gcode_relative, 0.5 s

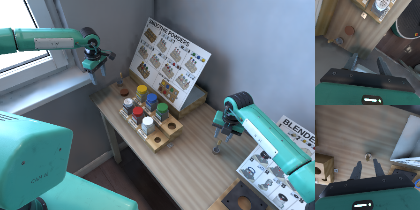R 591 -319 913, 0 1 -100, -9 -100 -1, 36. L 657 298 976, -1 0 -100, -100 8 1, 62. Base. Camera 64 -219 1624, 62 22 -75, 36 -93 2

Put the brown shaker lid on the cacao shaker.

T1 G91 G1 X0.2 Y-0.4 Z-0.2
T2 G91 G1 X70.7 Y-49.9 Z-47.2 A0.2 B-0.4 C-9.5 S61.6
